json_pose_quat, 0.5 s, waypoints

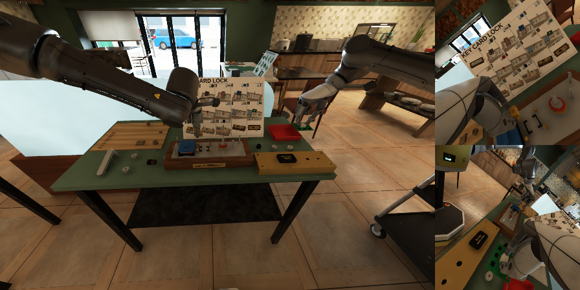R 631 -377 156, 1 0 -100, 2 100 0, 6, tips 16 35 134, 17 67 135, 7 48 70, -11 45 62. L 640 45 126, 0 0 -100, -100 0 0, 8, tips 16 -33 134, 17 -65 135, 7 -49 68, -11 -47 60. Base. Camera 141 -7 443, 79 -4 -62, -6 -100 0
{"right": {"position": [0.631, -0.377, 0.156], "rotation": [0.006, 0.009, 1.000, -0.002], "gripper": 0.006, "thumb": [0.016, 0.035, 0.134], "index": [0.017, 0.067, 0.135], "middle": [0.007, 0.048, 0.070], "ring": [-0.011, 0.045, 0.062]}, "left": {"position": [0.640, 0.045, 0.126], "rotation": [0.002, -0.708, 0.706, 0.000], "gripper": 0.008, "thumb": [0.016, -0.033, 0.134], "index": [0.017, -0.065, 0.135], "middle": [0.007, -0.049, 0.068], "ring": [-0.011, -0.047, 0.060]}, "base": [0.000, 0.000, 0.000]}

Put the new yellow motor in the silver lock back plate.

{"right": {"gripper": 0.000, "thumb": [0.015, 0.042, 0.132], "index": [0.018, 0.060, 0.133]}, "left": {"position": [0.628, 0.022, 0.075], "rotation": [0.000, -0.705, 0.710, 0.004], "gripper": 0.000, "thumb": [0.016, -0.048, 0.129], "index": [0.019, -0.052, 0.131]}}
